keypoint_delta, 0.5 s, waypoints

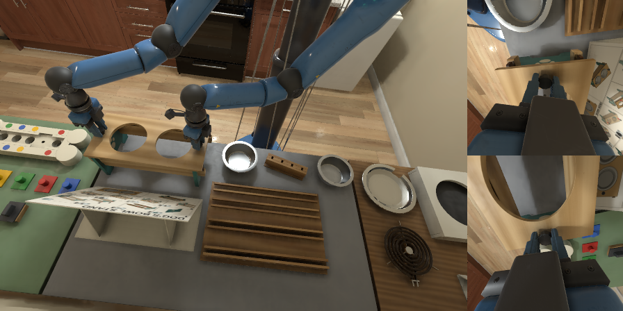R -440 660 481, 0 100 0, -15 0 -99, 26. L -77 658 443, 0 100 0, -39 0 -92, 26. Base. Camera 833, 7 86 51, 100 -8 0

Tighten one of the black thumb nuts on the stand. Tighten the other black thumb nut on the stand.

R503502500506501468490501533 L497503500502500533502500467 B500500500
